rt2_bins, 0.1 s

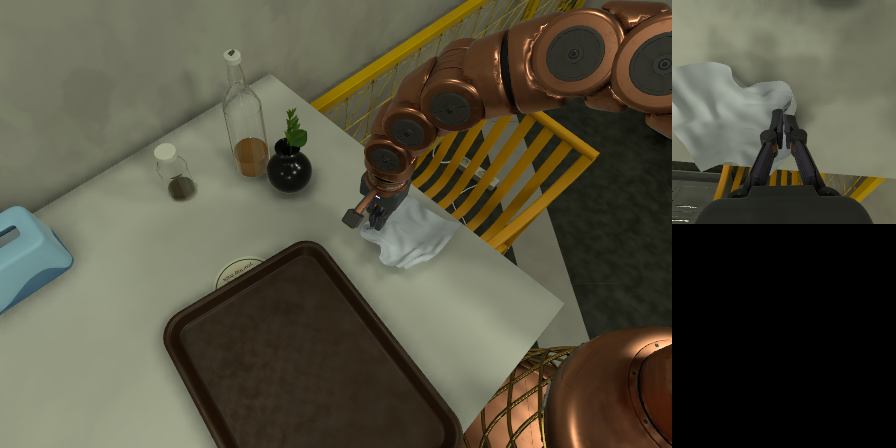R 585 74 18, 0 0 -100, 99 17 0, 2. Camera 349 450 718, 35 -38 -86, -70 -71 4

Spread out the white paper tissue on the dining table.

0 130 131 128 128 128 128 242
